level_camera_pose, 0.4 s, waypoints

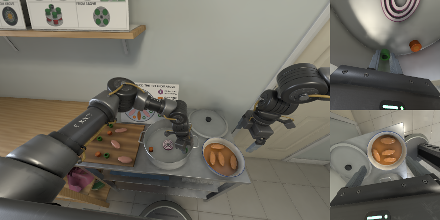R 358 437 272, 0 100 0, -12 0 -99, 110. L 116 610 300, 20 97 -12, 46 1 89, 27. Base. Camera 663, 0 70 72, 100 0 0
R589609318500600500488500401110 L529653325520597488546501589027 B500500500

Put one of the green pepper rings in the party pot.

L529654325521597488546501589018
